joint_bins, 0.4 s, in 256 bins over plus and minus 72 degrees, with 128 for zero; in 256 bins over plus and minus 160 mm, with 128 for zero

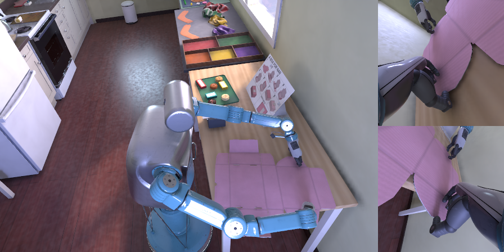R joints 69 15 -36 44 67 -63 -70, 698 -174 -2, 25 -6 -97, 33 94 3, 29, tips 16 16 107, 16 75 106, 6 44 75. L joints 76 15 -51 35 82 -58 -75, 705 159 1, 25 5 -97, -29 96 -2, 30, tips 15 -15 108, 16 -76 107, 6 -44 74. Torso joints 234. Base. Camera 314 -747 1166, -14 70 -70, 99 10 -9

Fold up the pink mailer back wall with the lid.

132 127 119 135 115 123 140 81 128 128 128 128 129 128 128 128 128 134 129 112 137 118 127 145 74 129 127 127 127 127 128 128 128 128 128 128 128 128
